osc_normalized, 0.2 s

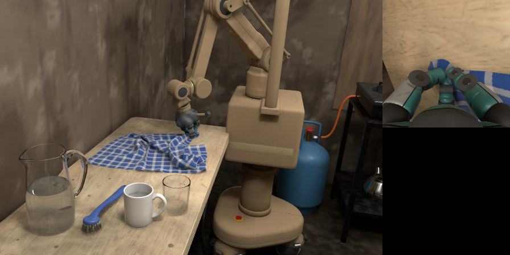R 301 280 23, -23 -30 -93, 56 74 -38, 3, tips 0 -13 117, 11 6 120, -10 6 120. Camera -14 1713 592, 20 -91 -35, -97 -23 4

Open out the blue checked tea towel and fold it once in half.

[0.001, 0.001, 0.011, 0.000, 0.000, 0.000, 1.00, 0.000, 0.053, -0.042, -0.074, -0.038, -0.087, 0.067, -0.039, -0.083]
